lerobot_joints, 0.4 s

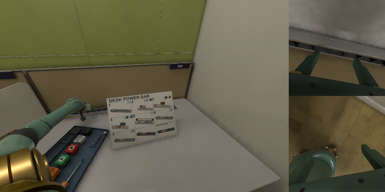R joints 4 -2 14 113 132 132 117, 358 -310 641, 0 0 -100, 0 -100 0, 110. L joints -3 66 22 65 62 -52 -139, 410 817 809, 44 53 -72, -77 63 0, 78. Torso joints 239. Base. Head 37 29. Camera 182 55 1300, 70 53 -48, 61 -80 0
{"right_j1.pos": 4.2, "right_j2.pos": -1.6, "right_j3.pos": 14.1, "right_j4.pos": 113.0, "right_j5.pos": 132.0, "right_j6.pos": 132.1, "right_j7.pos": 117.5, "right_grip.pos": 100, "left_j1.pos": -3.0, "left_j2.pos": 65.9, "left_j3.pos": 22.3, "left_j4.pos": 64.7, "left_j5.pos": 61.9, "left_j6.pos": -51.7, "left_j7.pos": -139.4, "left_grip.pos": 71, "t1.pos": 238.9, "forward.pos": 0.0, "left.pos": 0.0, "turn_left.pos": 0.0, "pan.pos": 37.2, "tilt.pos": 28.7}

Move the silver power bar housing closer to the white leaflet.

{"right_j1.pos": 4.2, "right_j2.pos": -1.6, "right_j3.pos": 14.1, "right_j4.pos": 113.0, "right_j5.pos": 132.0, "right_j6.pos": 132.1, "right_j7.pos": 117.5, "right_grip.pos": 100, "left_j1.pos": 16.1, "left_j2.pos": 64.6, "left_j3.pos": 7.9, "left_j4.pos": 50.0, "left_j5.pos": 63.0, "left_j6.pos": -46.3, "left_j7.pos": -150.1, "left_grip.pos": 71, "t1.pos": 238.9, "forward.pos": 0.1, "left.pos": -0.1, "turn_left.pos": 0.0, "pan.pos": 37.2, "tilt.pos": 28.7}
